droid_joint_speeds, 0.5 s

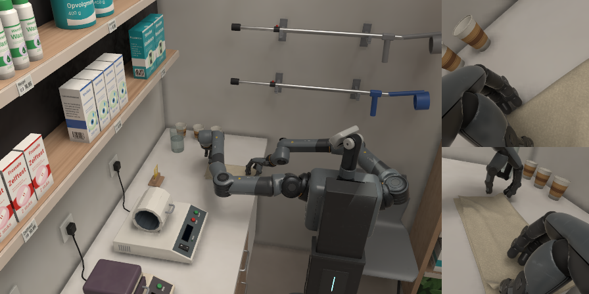R joints 106 -7 -82 62 -103 36 -117, 350 427 941, -16 34 -92, 70 70 14, 29, tips 17 24 124, 26 69 125, 6 70 125, -13 40 67. L joints -30 83 37 91 91 -68 -10, 425 658 946, -10 0 -99, -99 -5 10, 43, tips 17 -17 124, 26 -77 125, 6 -77 125, -13 -40 67. Torso joints 580. Camera -1418 227 2238, 83 17 -54, 20 -98 0

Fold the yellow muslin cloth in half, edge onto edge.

[0.00, 0.00, 0.00, 0.00, 0.00, 0.00, 0.00, 0.69, 0.000, 0.000, 0.000, 0.000, 0.000, 0.000, 0.000, 0.000, 0.000, 0.000, 0.000, 0.000, -0.08, -0.11, 0.07, 0.08, -0.06, 0.01, -0.02, 0.54, 0.000, 0.000, 0.000, 0.000, 0.000, 0.000, 0.000, 0.000, 0.000, 0.000, 0.000, 0.000, 0.000]
